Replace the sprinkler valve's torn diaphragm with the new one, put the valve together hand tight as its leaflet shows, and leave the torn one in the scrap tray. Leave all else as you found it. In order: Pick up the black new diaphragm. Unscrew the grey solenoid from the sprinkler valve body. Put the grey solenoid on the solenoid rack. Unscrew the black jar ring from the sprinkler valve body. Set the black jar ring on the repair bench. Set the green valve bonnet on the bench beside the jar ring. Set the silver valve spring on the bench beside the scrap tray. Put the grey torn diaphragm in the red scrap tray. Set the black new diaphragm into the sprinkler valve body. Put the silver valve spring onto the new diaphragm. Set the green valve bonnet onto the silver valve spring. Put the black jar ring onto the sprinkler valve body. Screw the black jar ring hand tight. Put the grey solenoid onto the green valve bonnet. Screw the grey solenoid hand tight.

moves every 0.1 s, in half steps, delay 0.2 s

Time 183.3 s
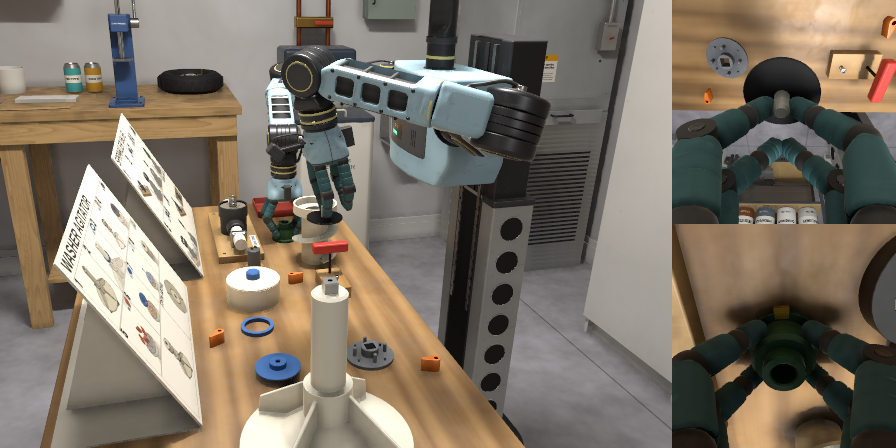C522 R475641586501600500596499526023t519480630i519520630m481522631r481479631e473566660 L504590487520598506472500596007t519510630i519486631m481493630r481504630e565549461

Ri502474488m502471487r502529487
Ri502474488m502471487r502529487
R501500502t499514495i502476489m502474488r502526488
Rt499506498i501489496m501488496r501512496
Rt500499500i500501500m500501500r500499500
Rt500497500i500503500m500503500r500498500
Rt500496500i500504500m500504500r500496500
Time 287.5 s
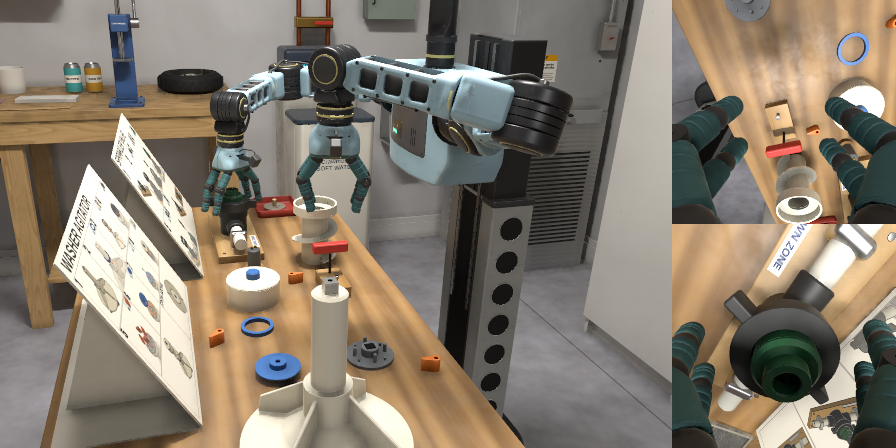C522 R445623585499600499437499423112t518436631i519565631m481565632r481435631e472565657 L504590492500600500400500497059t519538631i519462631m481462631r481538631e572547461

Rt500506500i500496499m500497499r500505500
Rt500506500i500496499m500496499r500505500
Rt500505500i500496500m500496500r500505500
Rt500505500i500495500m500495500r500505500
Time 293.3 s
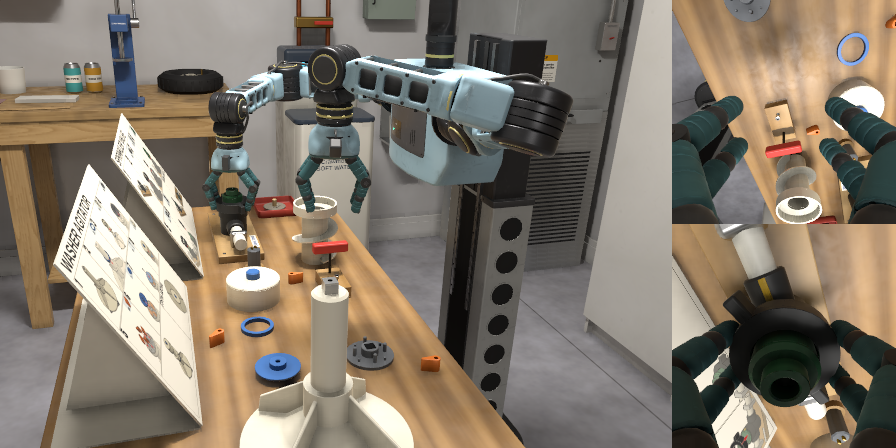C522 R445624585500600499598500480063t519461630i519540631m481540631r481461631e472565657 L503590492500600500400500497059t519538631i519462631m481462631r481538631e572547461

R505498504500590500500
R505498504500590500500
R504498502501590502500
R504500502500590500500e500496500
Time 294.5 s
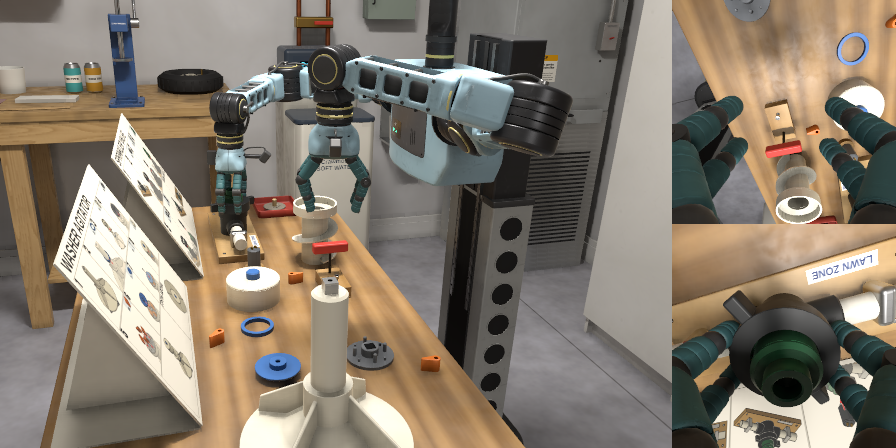C522 R445624585500600499497499400063t519462630i519541631m481540631r481461631e472565657 L503590492500600500400500497059t519538631i519462631m481462631r481538631e572547461

hold
Rt499517497i501473495m501474495r501527495
Rt500499500i500499500m500499500r500499500
Rt500498500i500502500m500502500r500498500
Rt500496500i500504500m500504500r500496500
Rt500490500i500509500m500509500r500491500
Rt500477500i500523499m500523499r500477499
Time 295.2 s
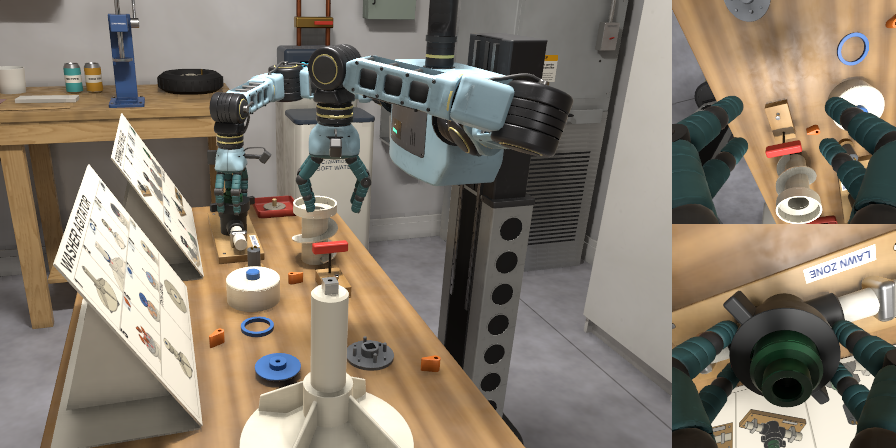C522 R445624585500600499495499400069t519458630i519544631m481543631r481458631e472565657 L504590492500600500400500497059t519538631i519462631m481462631r481538631e572547461

Rt500478501i500522500m500524500r500477500
R501500502i500515500m500516500r500484500
Ri500505500m500505500
Rt499499500
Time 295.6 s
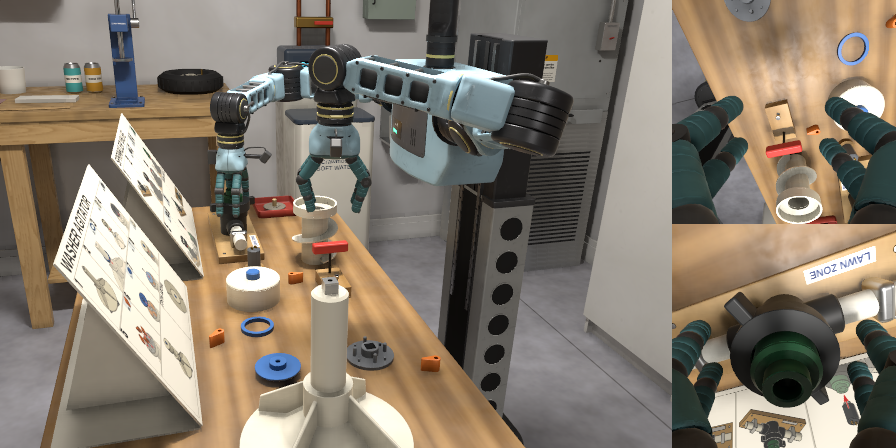C522 R445624585500600499496499400112t519435631i519565631m481566631r481435631e472565657 L504590492500600500400500497059t519538631i519462631m481462631r481538631e572547461

R501500502500490500500
R501500502500472500500
R503500501501446502500
R503498501501418502500
R501498502501400502500
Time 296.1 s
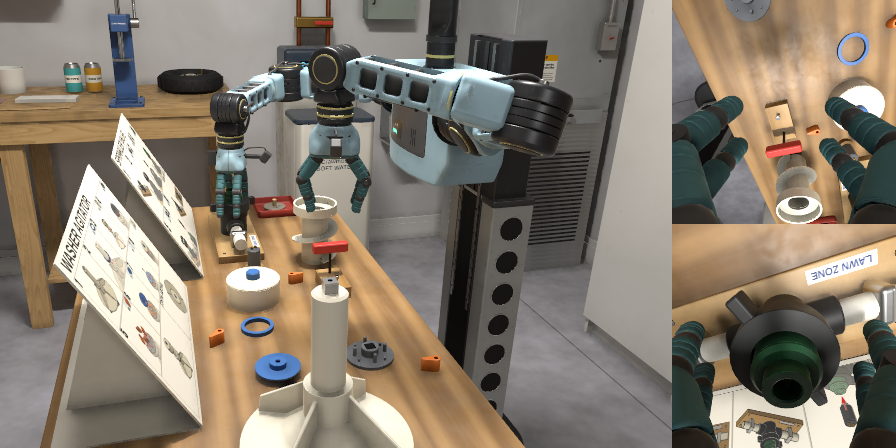C522 R445624585500600499505499400112t518434631i519566631m481566631r481434631e472566657 L504590492500600500400500497059t519538631i519462631m481462631r481538631e572547461

R501498502500390500500
R501498502500388500500
R501498502500386500500
R501498502501386502500
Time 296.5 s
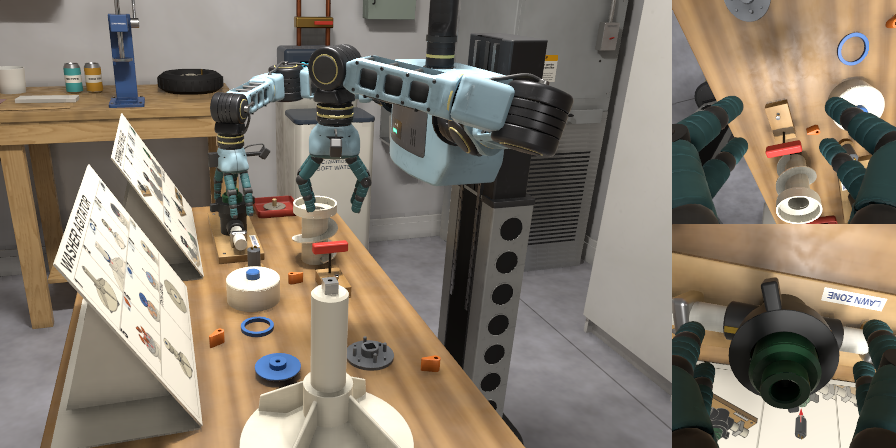C522 R446624585499600499558500419112t518434631i519566631m481566631r481434631e472566657 L504590492500600500400500497059t519538631i519462631m481462631r481538631e572547461

R501500502499386503500
R501500502499386503500
R502500503500386500500e499494498
R502500503501388502500
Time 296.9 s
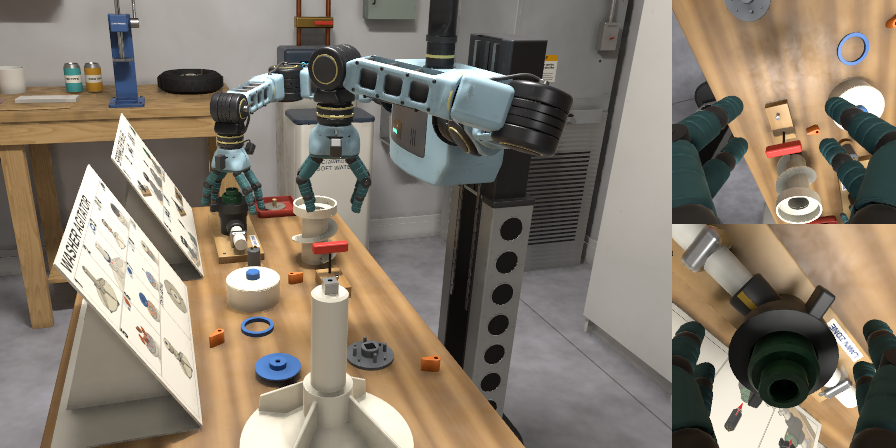C522 R446624585499600499594500465112t518434631i519566631m481566631r481434631e472566657 L504590492500600500400500497059t519538631i519462631m481462631r481538631e572547461

R501498502501388502500
R501498502501388502500
R501498502500386500500
R501498502500386500500
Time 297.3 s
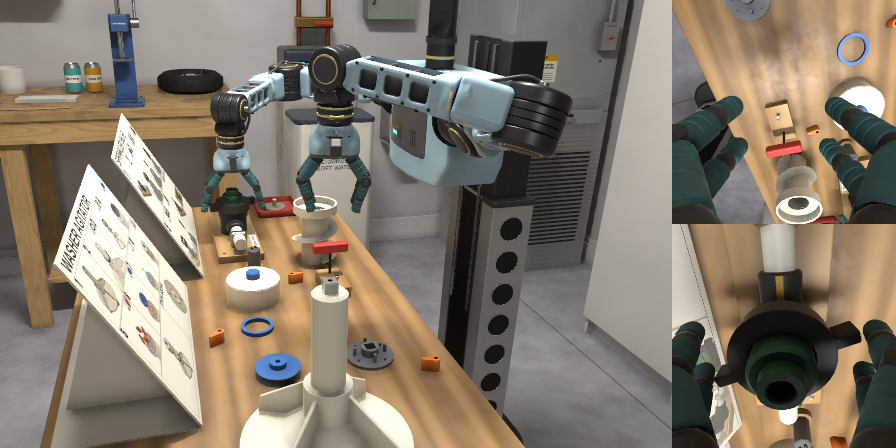C522 R445624585499600499592501538112t518434631i519566631m481566631r481434631e472565657 L504590492500600500400500497059t519538631i519462631m481462631r481538631e572547461

R501498502500386500500
R501498502501386502500
R502500503501386502500
R502500503499386503500
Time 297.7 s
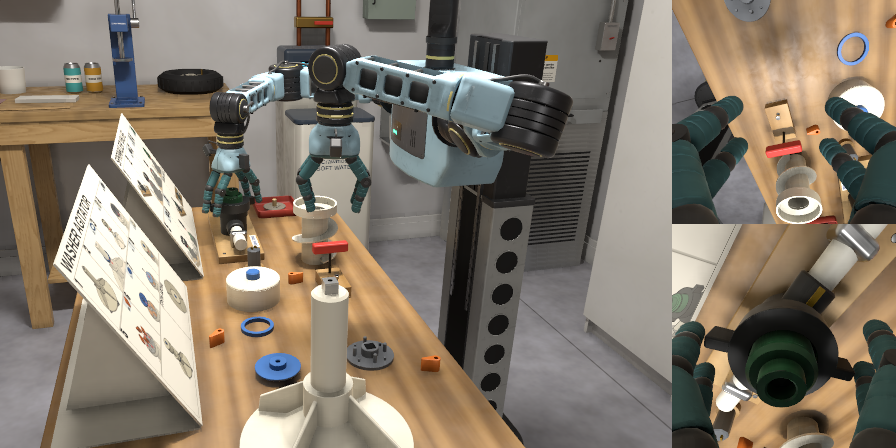C522 R445624585500600499548501588112t518434631i519566631m481566631r481434631e472565657 L504590492500600500400500497059t519538631i519462631m481462631r481538631e572547461

R501500502498386501500e500494500
R501500502500388500500
R501500502500388500500
R501500502501388502500
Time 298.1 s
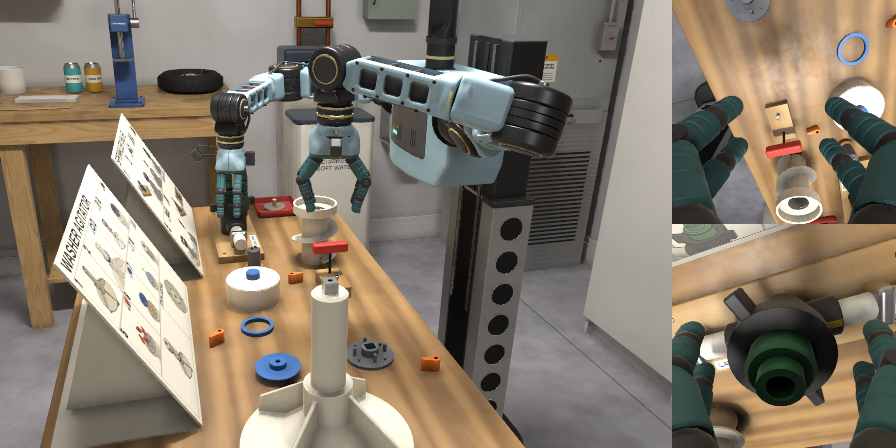C522 R445624585500600499491501600112t518434631i519566631m481566631r481434631e472565657 L504590492500600500400500497059t519538631i519462631m481462631r481538631e572547461

R503498501501386502500
R501498502501386502500
R502498503500386500500
R501498502500386500500
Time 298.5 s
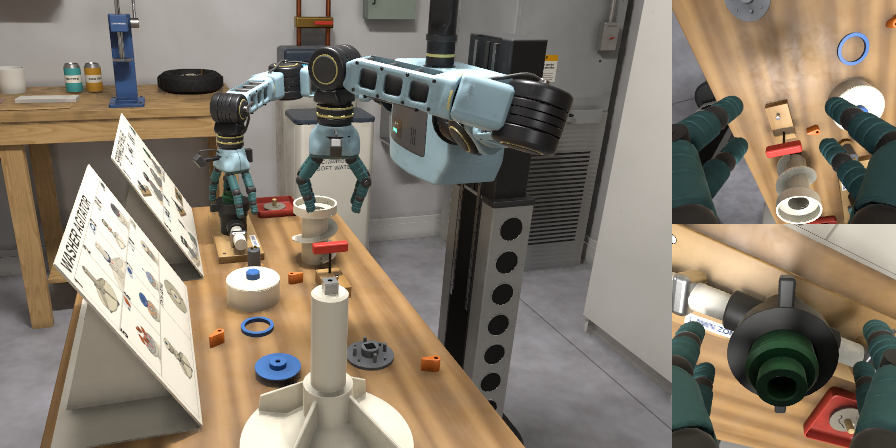C522 R445624585499600500426500567112t518434631i519566631m481566631r481434631e472564657 L504590492500600500400500497059t519538631i519462631m481462631r481538631e572547461

R501498502500386500500
R501500502500386500500
R501500502500388500500
R502500503500398500500
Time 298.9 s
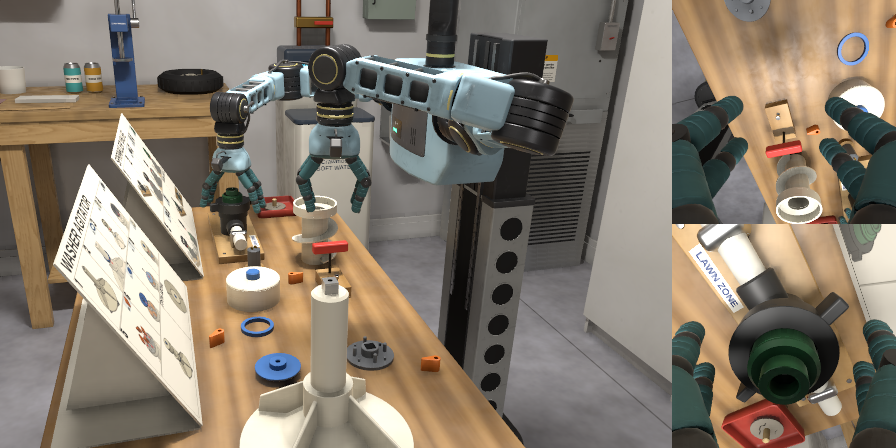C522 R445624585499600500400499506112t518434631i519566631m481566631r481434631e472565657 L504590492500600500400500497059t519538631i519462631m481462631r481538631e572547461

R502498503500414500500
R502498503500440500500
hold
R501500502500488500500
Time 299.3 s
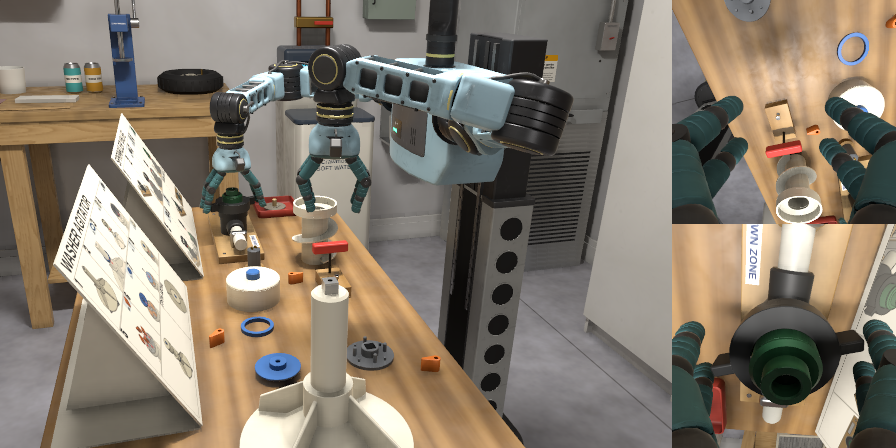C522 R445624585500600500413500450112t518434631i519566631m481566631r481434631e472565657 L504590492500600500400500497059t519538631i519462631m481462631r481538631e572547461

hold
hold
hold
Rt500505500i500495500m500495500r500505500
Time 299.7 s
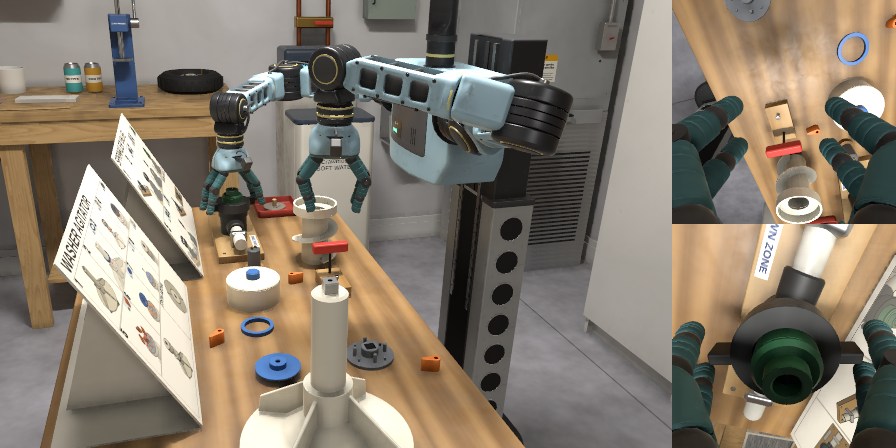C522 R445624585500600500418500443112t518434631i519566631m481566631r481434631e472565657 L504590492500600500400500497059t519538631i519462631m481462631r481538631e572547461

hold
Ri500495500
Rt500504500i500496500m500496500r500504500
Rt500504500i500496500m500496500r500504500
Rt500504500i500496500m500496500r500504500
Rt500504500i500496500m500496500r500504500
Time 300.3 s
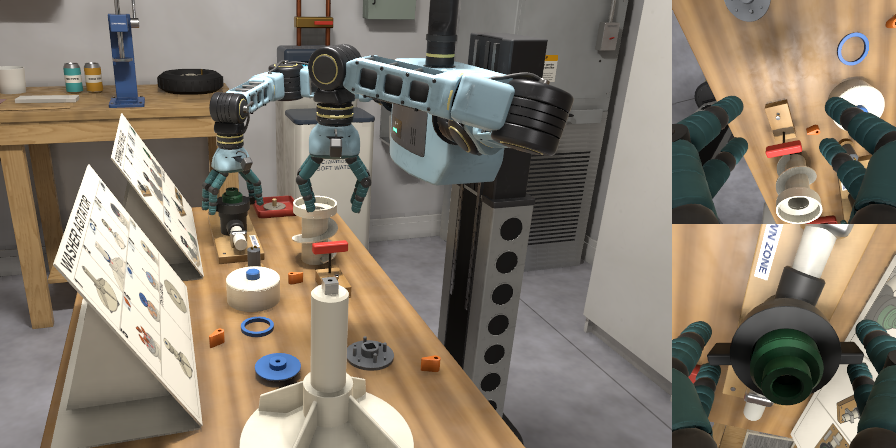C522 R445624585500600500418500443103t518440631i519559631m481560632r481440632e472565657 L504590492500600500400500497059t519538631i519462631m481462631r481538631e572547461

Rt500504500i500496500m500497500r500504500
Rt500504500i500496500m500497500r500504500
Rt500504500i500496500m500497500r500503500
Rt500504500i500496500m500497500r500503500
Rt500504500i500496500m500497500r500503500
Rt500504500i500496500m500497500r500503500
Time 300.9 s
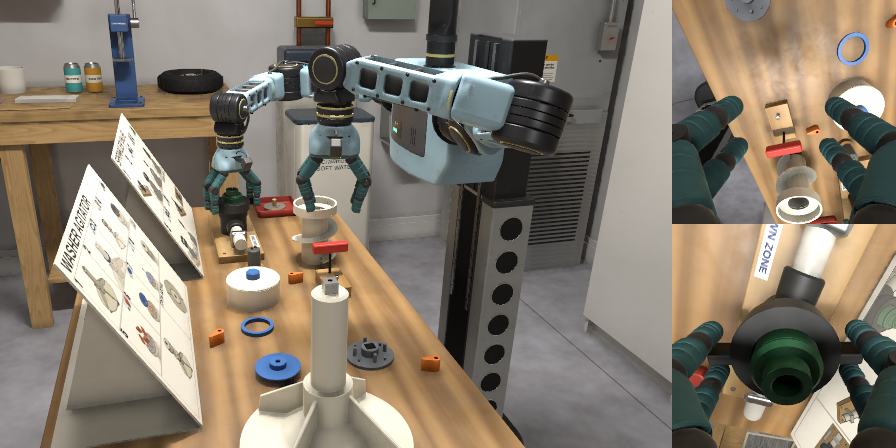C522 R445624585500600500418500443085t518450631i519551631m481552632r481448632e472565657 L504590492500600500400500497059t519538631i519462631m481462631r481538631e572547461

Rt500504500i500496500m500497500r500504500
Rt500504500i500496500m500497500
Rt500504500i500496500m500497500r500504500
Rt500504500i500496500m500496500r500504500
Rt500504500i500496500
Rt500504500i500496500m500496500r500504500
Rt500504500i500496500m500496500r500504500
Rt500504500i500501500
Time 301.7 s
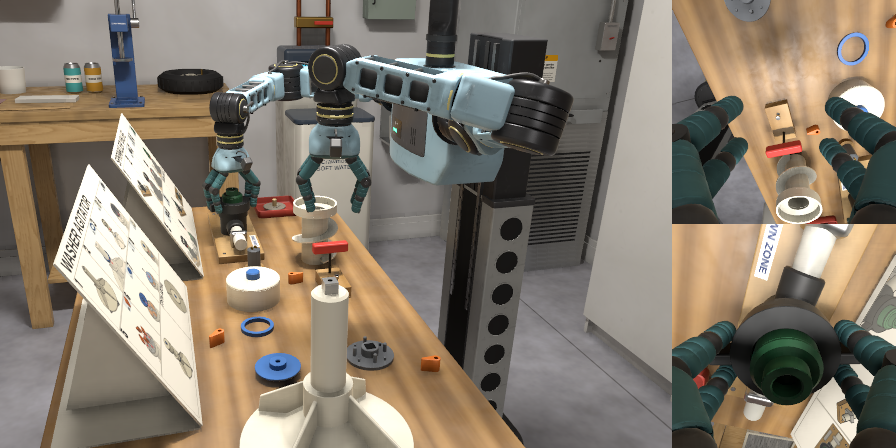C522 R445624585500600500418500443068t518459631i519543631m481545632r481456631e472565657 L504590492500600500400500497059t519538631i519462631m481462631r481538631e572547461

Rt500499500i500501500m500496500r500504500
Rm500496500r500504500
Rr500504500
Rm500501500r500504500
Rt500505500i500492500m500493500r500508500
Rt500518497i500472496m500472495r500527495
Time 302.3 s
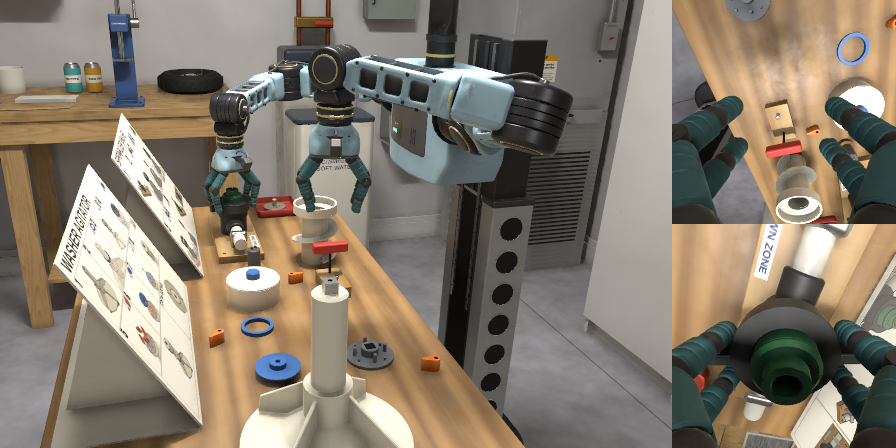C522 R445624585500600500418500443070t518458631i519544631m481543632r481460632e472565657 L504590492500600500400500497059t519538631i519462631m481462631r481538631e572547461

Rt500530493i500455487m500454486r500544485
Rt500533491i500450483m500450482r500549480
hold
Rt500531492m500451482
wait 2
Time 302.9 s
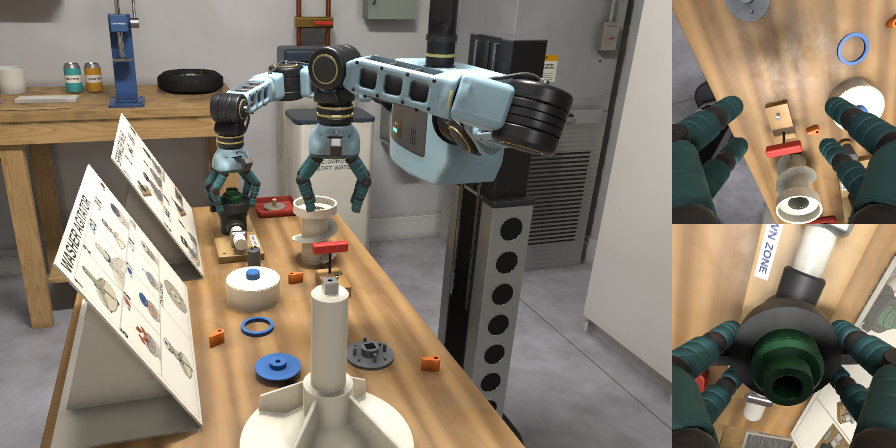C522 R445624585500600500418499443063t519462631i519541631m481540631r481463631e472565657 L504590492500600500400500497059t519538631i519462631m481462631r481538631e572547461

R501498502500516500500
R503498501500532500500
R503498501500556500500
R501498502500574500500e499494498
R501498502500586500500
R501498502500590500500
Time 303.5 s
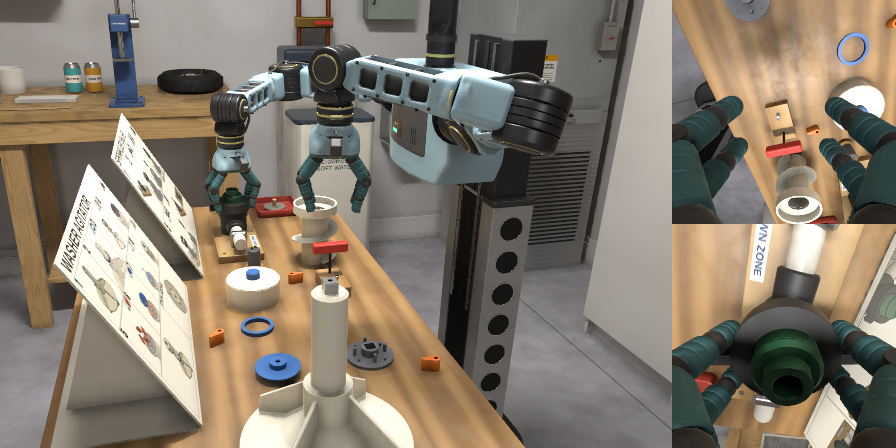C522 R445624585500600500410499456063t519462631i519541631m481540631r481463631e472565657 L504590492500600500400500497059t519538631i519462631m481462631r481538631e572547461

R501498502497590499500
R501498502497592499500
R501498502499592498500
R499498503500592500500
